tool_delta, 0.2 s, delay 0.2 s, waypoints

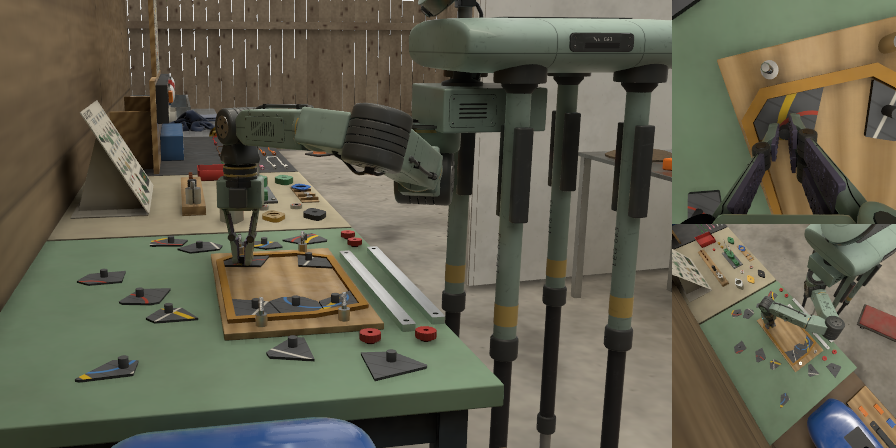R -180 394 1451, 0 100 0, 100 0 -2, 11. Base. Camera 428, 0 22 97, 100 0 0

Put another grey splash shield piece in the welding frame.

R501500500500500500514 B500500500
